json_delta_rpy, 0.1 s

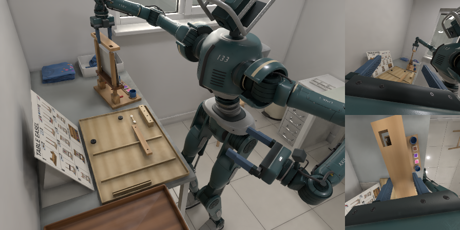R 375 -575 358, 0 0 -100, -99 -11 0, 51. L 302 380 403, 34 -93 14, -94 -35 0, 110. Base. Camera 750 706 876, -43 -66 -61, -86 51 6

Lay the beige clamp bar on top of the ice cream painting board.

{"right": {"position": {"x": -0.4, "y": -0.7, "z": -3.2}, "grip": 0.38}}
